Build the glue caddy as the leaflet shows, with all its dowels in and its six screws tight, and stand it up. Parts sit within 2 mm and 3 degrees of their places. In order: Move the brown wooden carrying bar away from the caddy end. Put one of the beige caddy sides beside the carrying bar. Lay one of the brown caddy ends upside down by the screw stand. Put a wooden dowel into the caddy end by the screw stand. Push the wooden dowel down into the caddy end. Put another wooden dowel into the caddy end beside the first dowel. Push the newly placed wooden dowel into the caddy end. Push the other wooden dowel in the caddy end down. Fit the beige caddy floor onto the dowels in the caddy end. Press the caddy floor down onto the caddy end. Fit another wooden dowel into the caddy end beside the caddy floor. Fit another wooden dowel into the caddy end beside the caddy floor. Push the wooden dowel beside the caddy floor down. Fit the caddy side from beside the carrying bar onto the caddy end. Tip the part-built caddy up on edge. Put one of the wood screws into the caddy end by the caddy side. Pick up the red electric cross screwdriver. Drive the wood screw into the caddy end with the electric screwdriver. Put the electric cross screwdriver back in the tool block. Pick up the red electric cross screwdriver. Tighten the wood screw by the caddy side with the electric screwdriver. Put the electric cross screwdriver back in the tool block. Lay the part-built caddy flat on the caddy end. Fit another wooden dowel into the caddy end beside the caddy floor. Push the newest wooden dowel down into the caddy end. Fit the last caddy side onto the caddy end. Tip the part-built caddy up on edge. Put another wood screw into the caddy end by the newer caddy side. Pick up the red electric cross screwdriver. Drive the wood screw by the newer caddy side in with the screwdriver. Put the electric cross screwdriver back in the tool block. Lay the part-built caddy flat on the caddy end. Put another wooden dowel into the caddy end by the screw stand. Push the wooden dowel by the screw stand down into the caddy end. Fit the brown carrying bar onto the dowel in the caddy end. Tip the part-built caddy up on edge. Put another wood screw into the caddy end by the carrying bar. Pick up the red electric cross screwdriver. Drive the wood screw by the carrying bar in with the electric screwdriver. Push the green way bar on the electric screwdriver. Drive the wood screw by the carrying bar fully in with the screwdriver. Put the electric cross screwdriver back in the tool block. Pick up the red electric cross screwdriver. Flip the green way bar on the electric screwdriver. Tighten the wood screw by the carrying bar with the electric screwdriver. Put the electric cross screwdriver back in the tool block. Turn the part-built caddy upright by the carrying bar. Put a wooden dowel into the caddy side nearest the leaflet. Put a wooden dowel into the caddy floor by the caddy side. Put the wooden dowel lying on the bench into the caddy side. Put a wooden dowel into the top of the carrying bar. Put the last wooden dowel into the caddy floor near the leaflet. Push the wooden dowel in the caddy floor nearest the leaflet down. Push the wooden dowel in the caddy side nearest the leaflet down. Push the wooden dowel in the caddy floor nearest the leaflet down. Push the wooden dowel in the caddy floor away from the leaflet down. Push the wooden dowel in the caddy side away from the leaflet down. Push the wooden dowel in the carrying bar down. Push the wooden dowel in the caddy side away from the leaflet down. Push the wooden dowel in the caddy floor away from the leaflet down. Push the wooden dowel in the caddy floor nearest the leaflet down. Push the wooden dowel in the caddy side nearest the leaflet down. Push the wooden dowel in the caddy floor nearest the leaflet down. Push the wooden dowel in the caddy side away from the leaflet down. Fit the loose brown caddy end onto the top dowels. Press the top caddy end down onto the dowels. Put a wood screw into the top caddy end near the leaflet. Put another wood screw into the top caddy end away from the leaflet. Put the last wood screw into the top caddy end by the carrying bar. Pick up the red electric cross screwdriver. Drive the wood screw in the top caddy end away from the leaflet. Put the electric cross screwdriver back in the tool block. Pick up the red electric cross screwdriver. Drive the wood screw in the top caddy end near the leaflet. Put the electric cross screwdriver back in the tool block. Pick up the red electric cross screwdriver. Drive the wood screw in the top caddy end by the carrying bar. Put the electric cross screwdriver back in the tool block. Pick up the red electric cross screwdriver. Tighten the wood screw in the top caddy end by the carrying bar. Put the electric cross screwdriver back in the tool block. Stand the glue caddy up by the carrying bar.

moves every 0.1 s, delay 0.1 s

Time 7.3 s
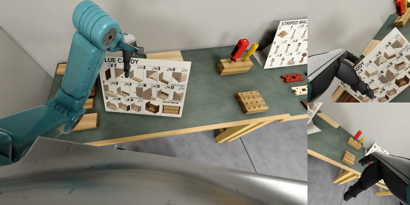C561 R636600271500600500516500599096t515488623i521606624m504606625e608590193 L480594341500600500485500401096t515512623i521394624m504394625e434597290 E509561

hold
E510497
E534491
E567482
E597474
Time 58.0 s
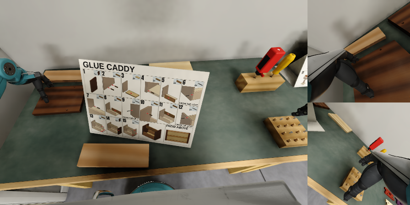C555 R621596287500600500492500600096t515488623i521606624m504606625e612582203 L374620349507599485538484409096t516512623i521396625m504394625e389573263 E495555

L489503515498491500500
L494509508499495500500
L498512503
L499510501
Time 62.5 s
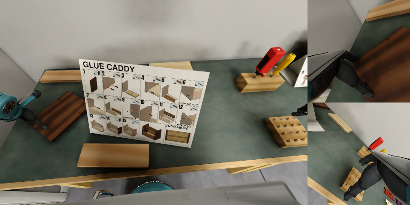C555 R621596287500600500492500600096t515488623i521606624m504606625e612582203 L377627309517598492589481458096t516512623i521395625m504394625e379580230 E495555

L513501486500494499500i500497499
L513502486500493500500m500499500
L514502486499493500500
L514501486499493500500e502503495
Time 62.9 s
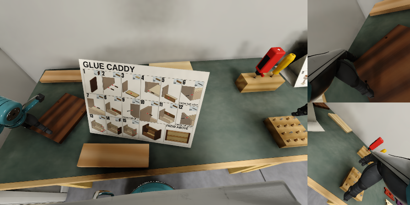C555 R621596287500600500492500600096t515488623i521606624m504606625e612582203 L382628303518598494592481467096t516512623i521392624m504393625e380582226 E495555

L515500487500493500500m500501500
L516500488500494500500i500501501m500502500
L517500489499494499500i500502501
L517500489499493499500
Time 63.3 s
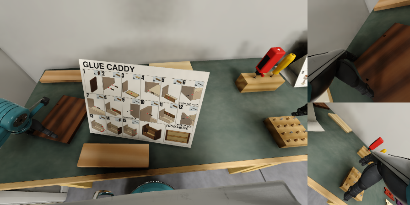C555 R621596287500600500492500600096t515488623i521606624m504606625e612582203 L389628297518598496595481476096t516512623i521392623m504393625e381584224 E495555

L517499489500493500500i500502501
L516499490500494500500i499503501
L514500493500495500500
L511500495499496500500
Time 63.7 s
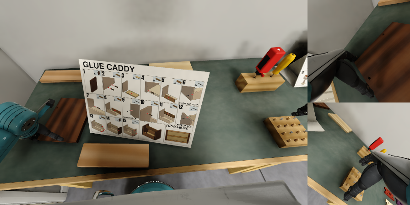C555 R621596287500600500492500600096t515488623i521606624m504606625e612582203 L396627293519598498597481486096t516512623i521393624m504394625e385588223 E495555

L508500497499497500500i500502501
L506499498500498500500
Li500503501
hold
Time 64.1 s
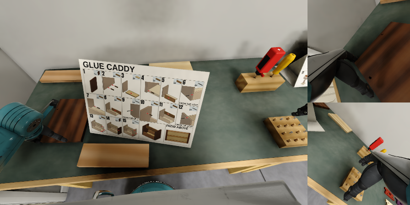C555 R621596287500600500492500600096t515488623i521606624m504606625e612582203 L399627292519598498598481489096t516512623i521395624m504394625e387590224 E495555

hold
Li501500500m500499500
L500499500i501499500
L498493501i501498499e493493503
L495485503e484483507
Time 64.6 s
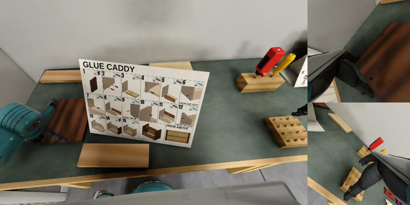C555 R621596287500600500492500600096t515488623i521606624m504606625e612582203 L399627292519598498598481489096t516512623i521396625m504393625e385588224 E495555

L495483506500504500500i500498499e481478509
L498485510500509500500e483478510
L501490513500513500500e486480510
L504495515500515499500e489483510
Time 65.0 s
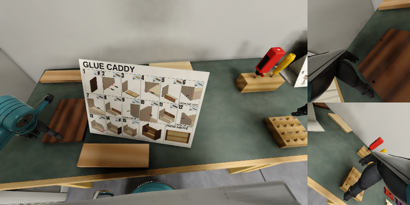C555 R621596287500600500492500600096t515488623i521606624m504606625e612582203 L397621294518598497597481483096t516512623i521395624m504393625e380582228 E495555

L504499515500516499500e493488508
L504500515500516500500e496494507
L504500516500516500500
L505500518500516500500
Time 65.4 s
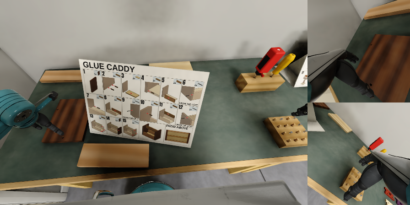C555 R621596287500600500492500600096t515488623i521606624m504606625e612582203 L399620301517598492589481459096t516512623i521395624m504393625e376576232 E495555

L506500518501517500500
L506499517501517500500
L506499517500516499500
L507499518500516499500
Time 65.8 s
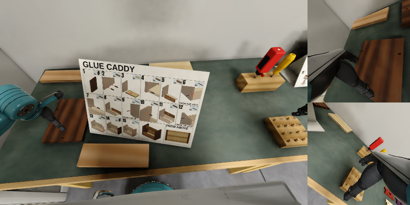C555 R621596287500600500492500600096t515488623i521606624m504606625e612582203 L401619309514598488576481438096t516512623i521395624m504393625e377576236 E495555

L507499518500516500500
L506499517501516500500
L505499517501516500500
L505499517500516500500
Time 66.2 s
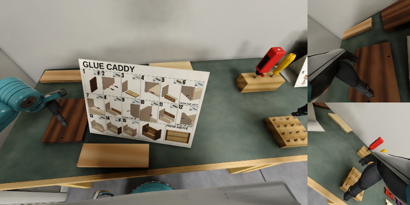C555 R621596287500600500492500600096t515488623i521606624m504606625e612582203 L404619315512598485561481423096t516512623i521395624m504393625e378576239 E495555

L505499518500516500500
L505500517500516500500
L505500517501516500500
L506499517501516499500
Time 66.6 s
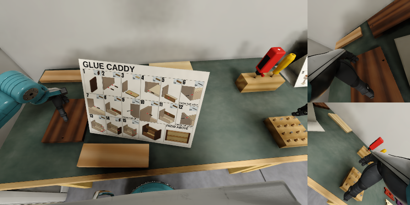C555 R621596287500600500492500600096t515488623i521606624m504606625e612582203 L406619323507598482538481410096t516512623i521395624m504393625e380576245 E495555

L506498517500516499500
L506498516500517500500
L506498516501517500500
L506500515501515500500
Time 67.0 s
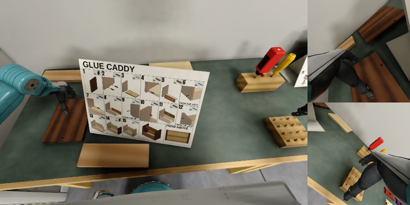C555 R621596287500600500492500600096t515488623i521606624m504606625e612582203 L409618331503598481514481403096t516512623i521395624m504393625e382575250 E495555

L504507509500510500500
L503515503500505500500
L501516499
L499512498
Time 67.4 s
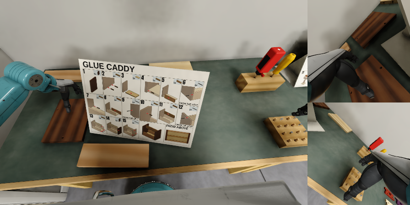C555 R621596287500600500492500600096t515488623i521606624m504606625e612582203 L410622334500598481501481402096t516512623i521395624m504393625e383577252 E495555

L499507499500500500500
hold
hold
hold
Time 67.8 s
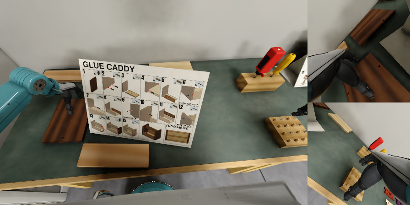C555 R621596287500600500492500600096t515488623i521606624m504606625e612582203 L410625334500598481501481402096t516512623i521395624m504393625e384577251 E495555

L500504500
L500508499
L501507492
L501503485
L500501481
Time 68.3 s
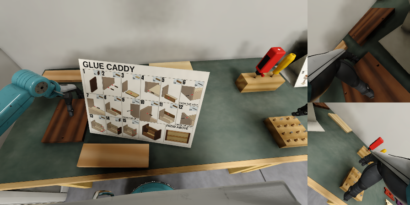C555 R621596287500600500492500600096t515488623i521606624m504606625e612582203 L410627331500598481501481402096t516512623i521394624m504393625e382578248 E495555

L499501479
L499501478m500501500
L499501478m500502500
L499501479i499503501
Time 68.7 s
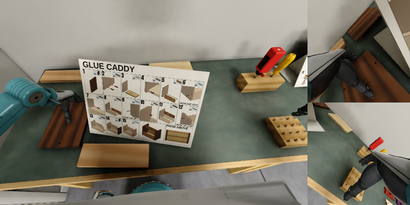C555 R621596287500600500492500600096t515488623i521606624m504606625e612582203 L410627323500598481501481402096t516512623i522392623m504392625e378576241 E495555

L498500479m500503501
L498500479
L498500480i500503501
L498500479i500503501
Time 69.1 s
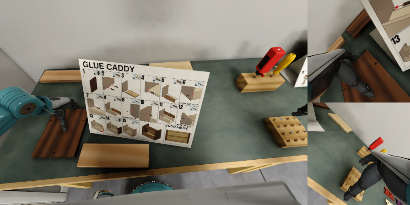C555 R621596287500600500492500600096t515488623i521606624m504606625e612582203 L409627314500598481501481402096t516512623i521394624m504393625e374572234 E495555

L499500479i500503501
L499501482i500504501
L499501486i500505501m500502500
L499500490i500506501
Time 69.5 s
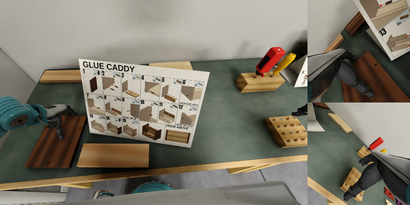C555 R621596287500600500492500600096t515488623i521606624m504606625e612582203 L409627306500598481501481402096t516512623i521395624m504394625e371567228 E495555

L499500492i500506502
Li500506502m500500501
Li499507502m500499500
Li499508502
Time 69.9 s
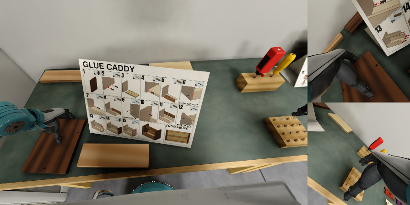C555 R621596287500600500492500600096t515488623i521606624m504606625e612582203 L409627303500598481501481402096t516512623i521399625m504395626e370566227 E495555

hold
hold
hold
L499500501 B499500500
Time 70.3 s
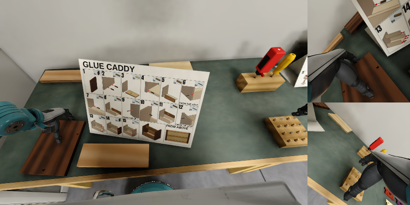C555 R621596287500600500492500600096t515488623i521606624m504606625e612582203 L409627303500598481501481402096t516512623i521404627m504394625e370566227 E495555

L499500502 B498500500
L500500503i500502500 B496500500
L500500504i500501500 B495500500
L500500505 B495500500
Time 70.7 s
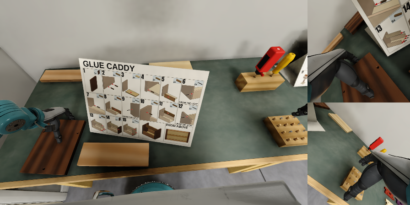C555 R624594292500600500492500600096t515488623i521606624m504606625e614579208 L411625308500598481502481402096t516512623i521404627m504394625e373564231 E495555

L499500507 B494500500
L499500508i500501500 B493500500
L500499508i500495499 B492500500
L500499509i500492498 B491500500
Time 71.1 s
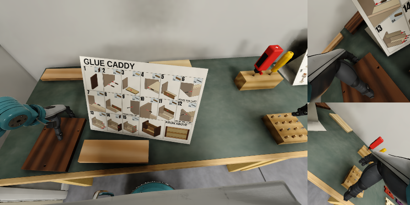C555 R624593294500600500492500600096t515488623i521606624m504606625e615579210 L411625314500598481501481402096t516512623i521404626m504394625e375566237 E495555

L499500510i501492498 B490500500
L499500511i500495499 B489501500
L499500512i500497499 B489501500
L499500513i500499500 B488500500
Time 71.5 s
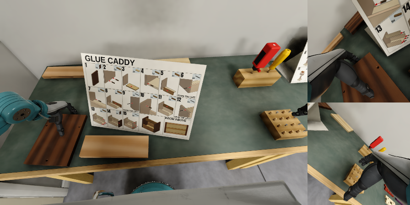C554 R618597290500600500492500600096t515488623i521606624m504606625e609583205 L405629316500598481501481402096t516512623i521394624m504394625e371573237 E495555

L500500514 B487500500
L499499514 B487500500
L498500515 B486500500
L499501516 B486500500
